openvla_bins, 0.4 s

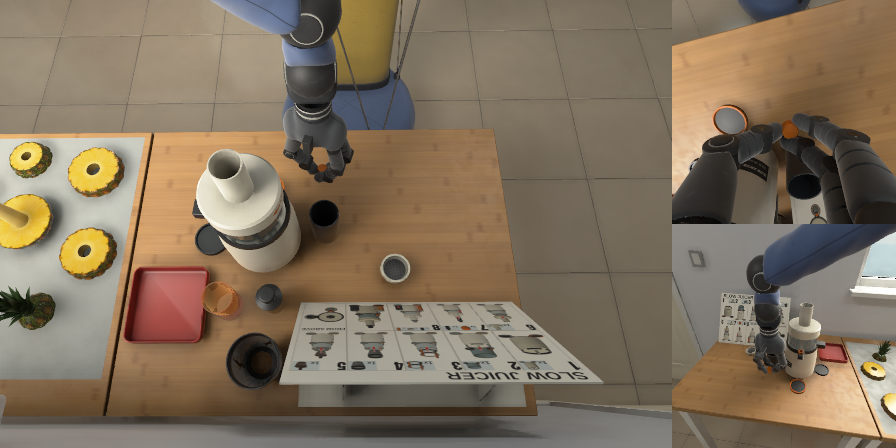R -35 -112 850, 1 42 91, 96 24 -12, 2, tips 0 -12 175, 15 20 178, -15 6 176. Base. Camera 855, -2 -35 -94

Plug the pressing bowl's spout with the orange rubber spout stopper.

93 88 77 126 108 75 0 128 131 126 128 126 127 128 125 127 128 128 128
